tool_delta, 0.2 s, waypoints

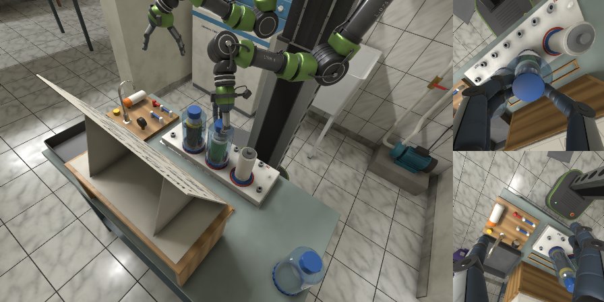R -196 445 889, 0 100 0, 100 0 1, 126, tips 0 -75 145, 12 74 146, -12 74 146. L 44 513 551, 1 100 1, 24 1 -97, 39, tips 0 29 145, 12 -29 146, -12 -26 146. Base. Camera 750, 9 76 65, 99 -12 0

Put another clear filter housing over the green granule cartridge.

R500500500500500500500t500500500i500500500m500500500 L500499503500500525485t500479494i500519495m500515496 B500500500
